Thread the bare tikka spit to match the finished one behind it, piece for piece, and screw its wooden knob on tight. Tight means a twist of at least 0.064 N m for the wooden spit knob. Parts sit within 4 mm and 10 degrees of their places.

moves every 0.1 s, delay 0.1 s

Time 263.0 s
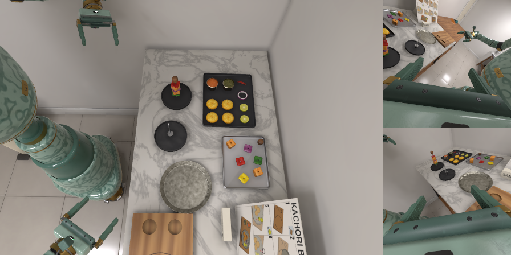C567 R431703265548541577584502446110e338655234 L417680412523533408415461465110e332661465

hold
R501499500
R505498500500501499500
R512496500501504497500
R521494500501506495500e506504502
R529491500501509493500e510504502
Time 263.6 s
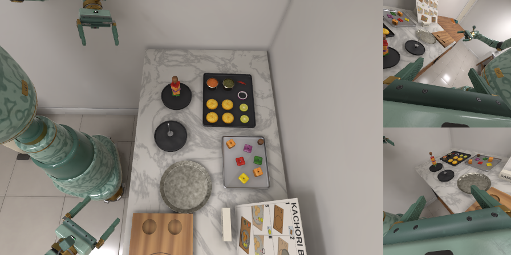C567 R433702265551539577583501444110e338656235 L417680412522533408415461465110e332661465

R537487499502511491500e513506504
R544484497503514490500e515509506
R550480494504517490500e518510506
R554475491505520489500e520510507
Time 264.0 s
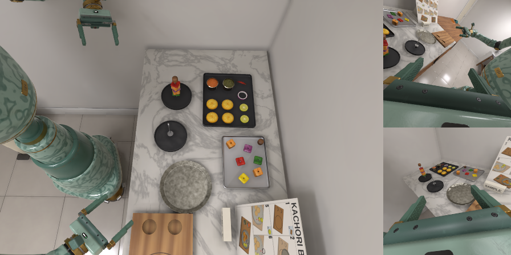C567 R448697265566530569573493432110e344658237 L417680412522533408415461465110e332661465

R556471488505522489500e523510509
R557469484507524490500e525509510
R557467480508526491500e528508511
R555466477510527493500e530507511
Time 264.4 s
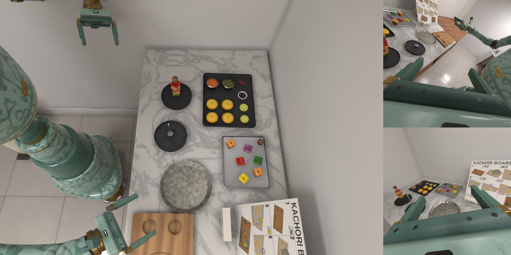C567 R472686260587514547548490413110e354662240 L417680412522533408415461465110e332661465

R551467474511528495500e532505512
R546469472512529497500
R541471472512529499500e534500512
R535475474513528501500e535498512
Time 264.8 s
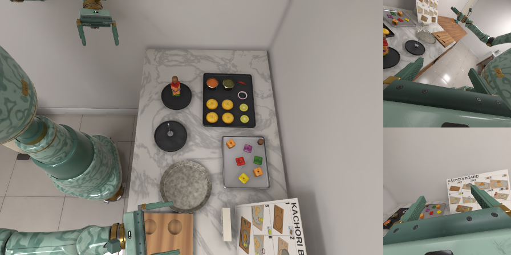C567 R496671248600501505505504400110e371664246 L417680412522533408415461465110e332661465

R529479477513526504500e535495513
R524482480513525506500e535492513
R518485484513523508500e534490512
R513486488512521509500e532488511
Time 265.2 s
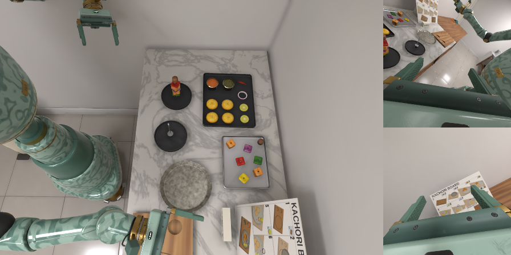C567 R508663239595509470468521408110e386661251 L417680412522533408415461465110e332661465

R508487493511519511500e531486511
R504487497510516511500e529484510
R501487500508514512500e526483509
R498487501507512512500e524483508
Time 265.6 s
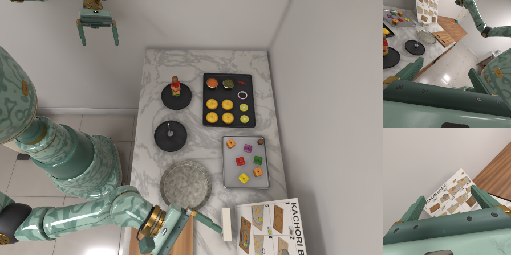C567 R511657236581529450443528423110e398655255 L417680412522533408415461465110e332661465

R496487503506510511500e521484508
R495486503504508510500e518485507
R495486503503507509500e516485506
R494488503503506508500e513487505
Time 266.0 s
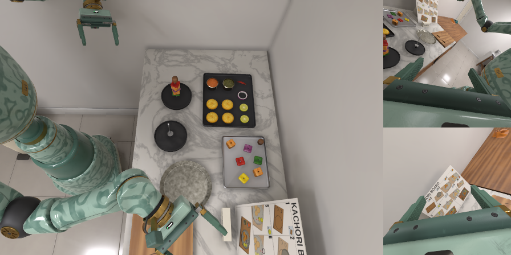C567 R510652237570543442430524433110e404650257 L417680412522533408415461465110e332661465

R495489503502504507500e511489504
R496491503501503506500e508491503
R497494501500502504500e505494502
R498496501e502497501
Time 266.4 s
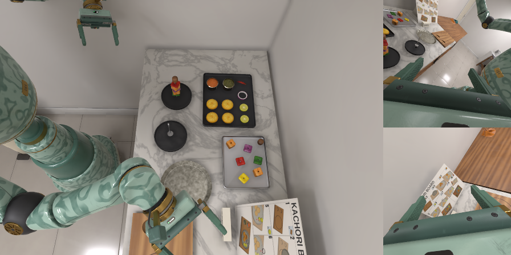C567 R508648239560552439423518439110e409644259 L417680412522533408415461465110e332661465

hold
R499499500501500500500
hold
hold
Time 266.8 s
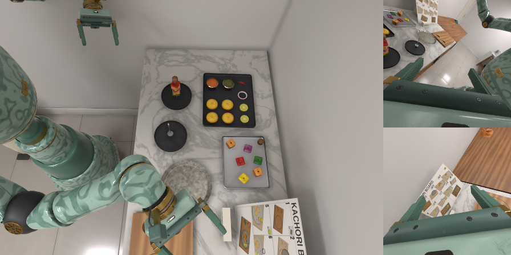C567 R508647239559553439422517439110e409644259 L417680412522533408415461465110e332661465

hold
B499497503
B498493509
B497488515
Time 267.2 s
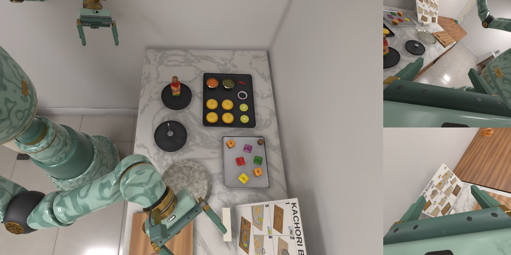C567 R509647239560552439423517439110e409644259 L416680413523533408415461465110e332661465

B496483520
B495478525
B494474531
B493470536
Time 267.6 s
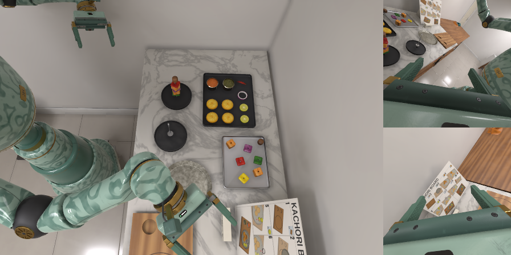C567 R516647243564553443427517434110e415644257 L413680410529533410418461459110e326661458

B493466541
B492462544
B491459548
B491457551
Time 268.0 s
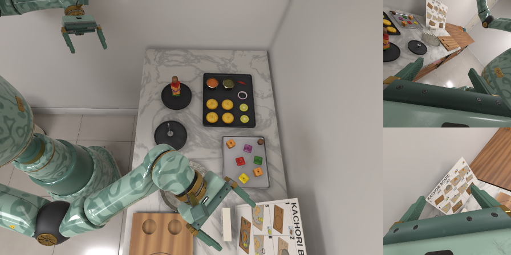C567 R529647252570553452435517426110e427644253 L406680405540533414423461449110e314661442

B491454554
B490452556
B490452557
B490451558
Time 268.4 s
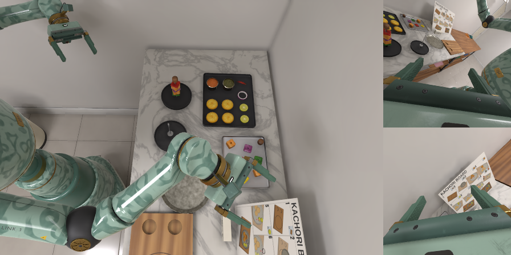C567 R545647265577553463448517416110e443644251 L399680397553533422432461438110e303661420

B490451558
B490451558
B490452557
B490453555
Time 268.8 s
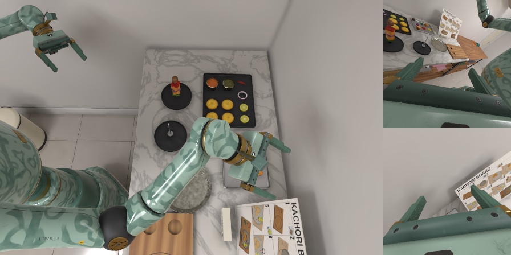C567 R558647283582553477463517409110e461644251 L392680387565533432444461427110e294661394

B491455553
B491458550
B491461546
B492464542
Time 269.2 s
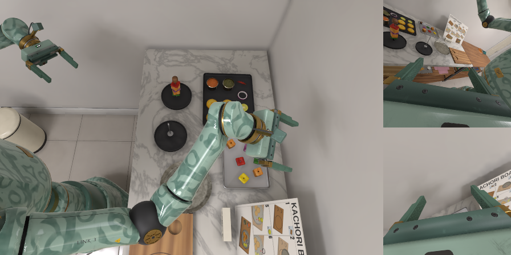C567 R568647300584553490478517404110e477644253 L388680378575533443456461419110e289661368

B493467539
B494471534
B495476528
B495481523
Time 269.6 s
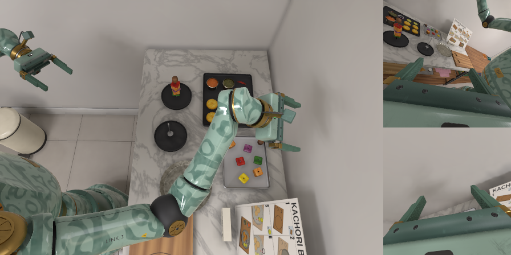C567 R574647313585553499488517402110e488644257 L387680371581533451465461415110e289661350

B496486518
B498490512
B499495505
hold
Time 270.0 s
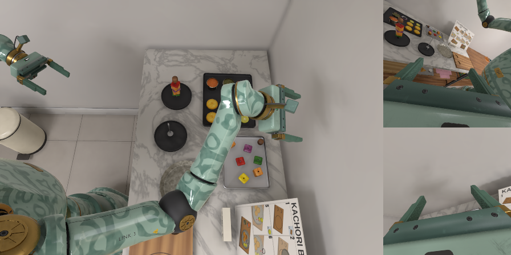C567 R576647319585553503493517402110e494644259 L386680368583533455469461413110e290661340

hold
hold
hold
hold
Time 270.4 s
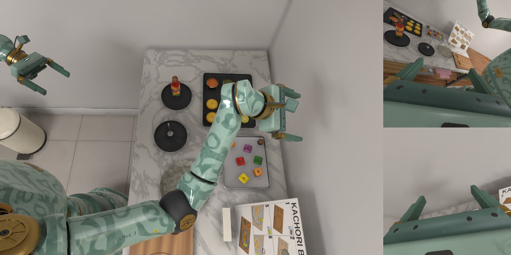C567 R575647319585553503493517402110e494644259 L385680368583533455469461413110e290661340

hold
hold
hold
R500501500 L500501500
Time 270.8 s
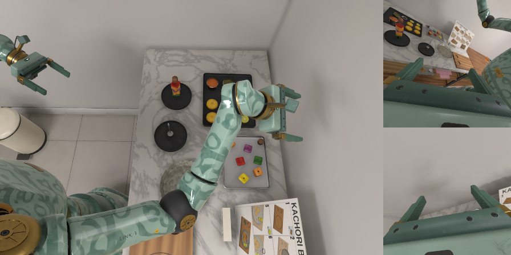C567 R575647319585553503493517402110e494644259 L386680368583533455469461413110e290661340

R500505500e500505500 L500505500e498502502
R500510500e500511500 L500510499e496506504
R499515500e501516500 L499515500e496511504
R500518500e501519500 L500518500e497515504
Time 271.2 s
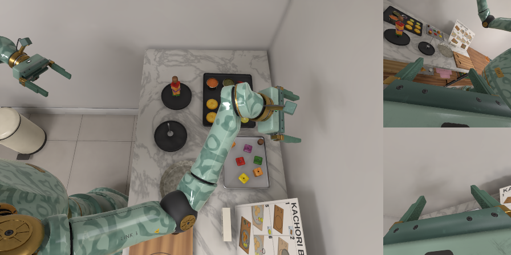C567 R575651319585553503493517402110e494648259 L386684368583533455469461414110e289663341

R500522499e501522499 L500522500e497517503
R500526499e500524499 L500526500e498519503
R500525499e500524499 L499525500e498519502
R500522500e501522500 L500522500e498519502
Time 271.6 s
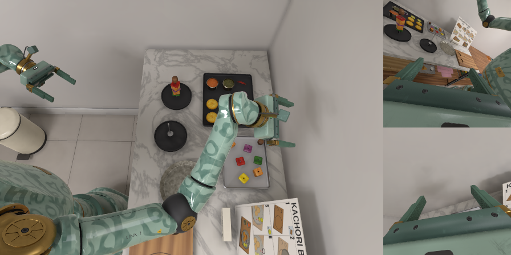C567 R575661319585553503493517402110e494655259 L386693368583533455469461414110e288669342

R500521500e501522500 L500520500e498519502
R500521500e501522500 L500521499e498520502
R500522499e501523500 L500521499e498520502
R500520499e501522500 L500520500e498520502
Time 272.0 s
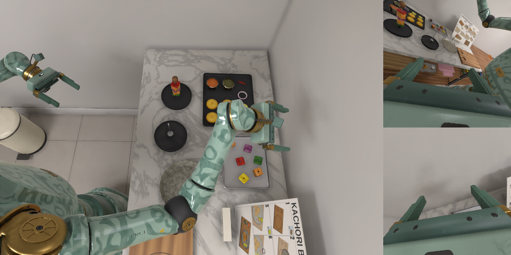C567 R576670319585553503493517402110e495665259 L386703368583533455469461414110e287677343

R500521500e501522500 L499521500e498520502
R500520500e502522500 L499521500e498519502
R499520500e502522500 L500520500e498519503
R499520499e502523500 L500520500e499520503
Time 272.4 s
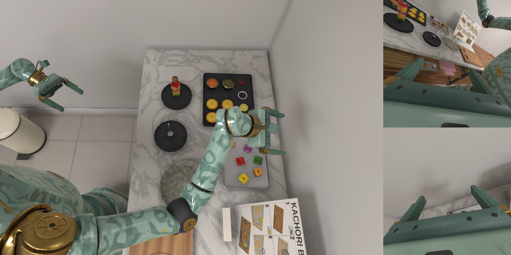C567 R576680319585553503493517402110e495677259 L386713368583533455469461413110e286687344

R500521500e501523501 L500520499e498521502
R500521500e502523501 L500521499e498520502
R500521500e502523500 L500522500e498520503
R500522500e502523500 L500522500e498521503
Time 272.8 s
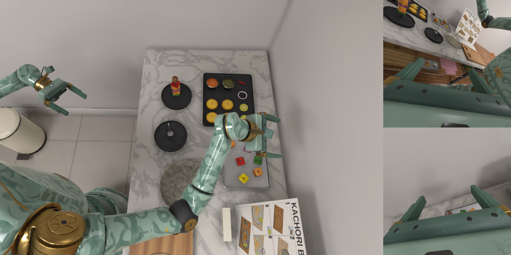C567 R576689319585553503493517402110e496687259 L386722368583533455469461414110e285696345

R500521500e502523501 L500521500e498521502
R500520499e502523501 L500520500e498520503
R500520499e502523500 L499521500e498520503
R500521499e502523500 L499521499e498520503
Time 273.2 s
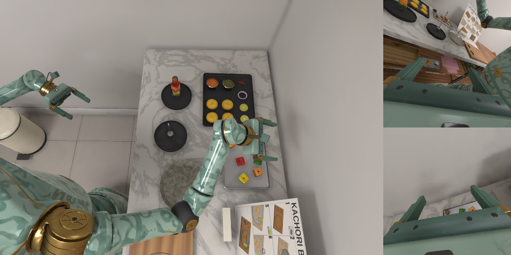C567 R576698319585553503493517402110e497697259 L386731368583533455469461414110e285705347

R500521499e502523500 L500520499e498520503
R499520500e503522500 L500520499e498519503
R499519500e503522500 L500519500e498519504
R500517499e503522501 L500517500e497518504
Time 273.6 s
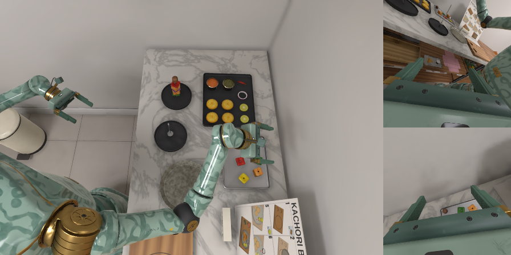C567 R575706319585553503493517402110e498704258 L386739368583533455469461414110e284711347

R500513499e504521502 L499514500e496517504
R500508499e503514501 L499509500e497511503
Re502506500 Le498504502
L500500499
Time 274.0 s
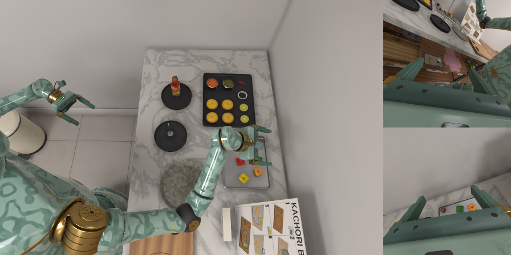C567 R576711319585553503493517402110e499712259 L386744368583533455469461414110e282718349

hold
hold
hold
R500508500499501501460
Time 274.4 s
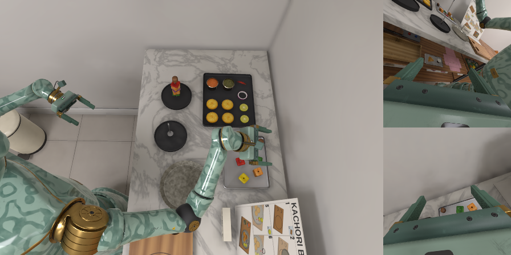C567 R576711319585553503493517402110e499712259 L386744368583533455469461414110e282718349

R502517501498503502460
R504528502496506503460
R505537503495508505481
R505546503494509506500
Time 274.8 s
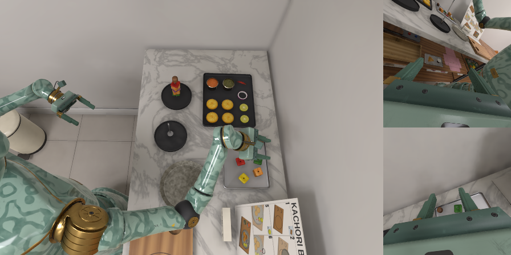C567 R577722319582557494484512402051e498713263 L386744368583533455469461414110e282718349

R504550502493510506500
R503547501493509505500
R502539501495507504500
R502528501497504503500
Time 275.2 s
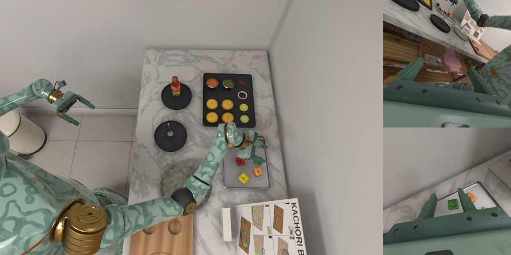C567 R579741320576561478472501404051e495713274 L386744368583533455469461414110e282718349

R501518501
R500509501
hold
hold
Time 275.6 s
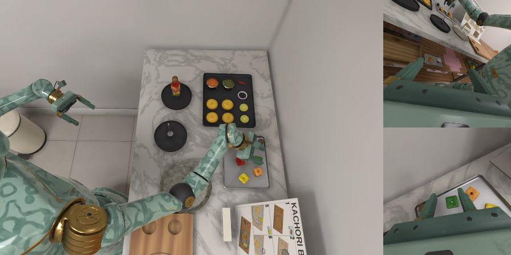C567 R579746320575562476470500404051e494713276 L386744368583533455469461414110e282718349

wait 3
R500500499
R500502499
R500504499
R499505500
R499505500
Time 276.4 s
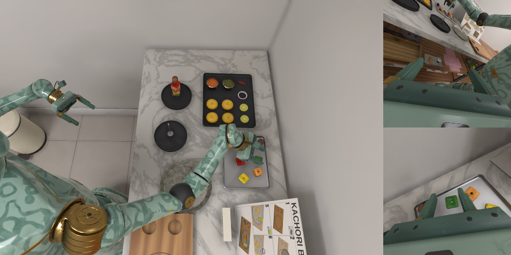C567 R579747320575562476470500404051e494713276 L386744368583533455469461414110e282718349

R500505499
R500505499
R500505499
R500505500
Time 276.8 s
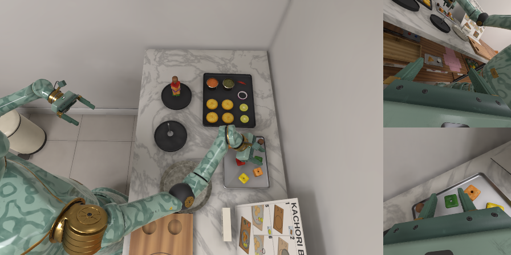C567 R579749320575562476470500404051e494713276 L386744368583533455469461414110e282718349

R500505500501499499500
R500505500
R500505499
R500505500
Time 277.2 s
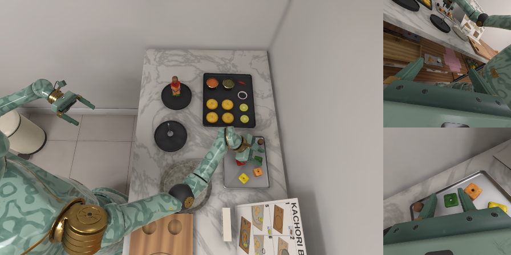C567 R579752320576561478471500404051e493714275 L386744368583533455469461414110e282718349

R499506500
R499505500
R500505499
R500505499
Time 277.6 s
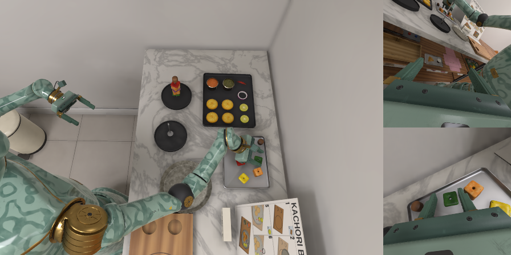C567 R579755320576561478471500404051e493714276 L386744368583533455469461414110e282718349

R500506500
R500505500
R500504500
R499504500
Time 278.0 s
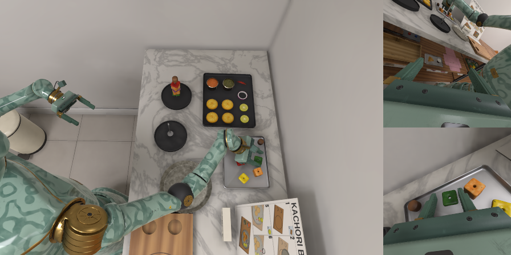C567 R579757320576561478471500404051e493714276 L386744368583533455469461414110e282718349

R499505500
R500500500
hold
hold
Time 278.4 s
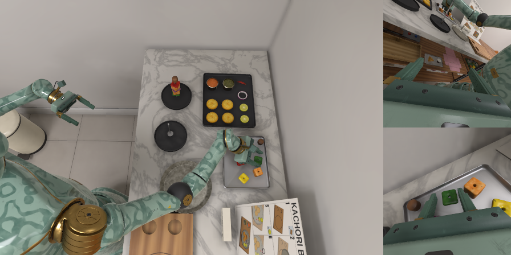C567 R579757320576561477471500404051e493714277 L385744368583533455469461414110e282718349

hold
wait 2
R500499499
R500499499500500500481
hold
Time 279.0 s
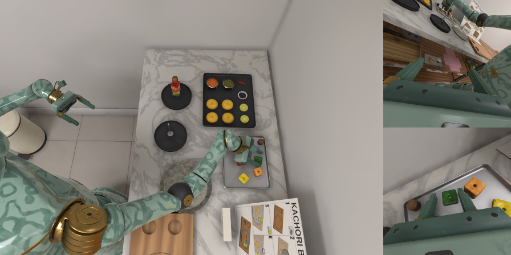C567 R579757320576561478471500404051e493714276 L386744368583533455469461414110e282718349

hold
hold
hold
R499499500500500500496
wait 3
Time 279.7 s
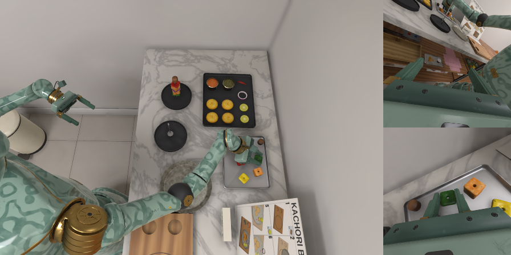C567 R579757320576561477471500404035e493714276 L386744368583533455469461414110e282718349

R500492500
R500483500
R499473500500496500500
R497467501500491500500
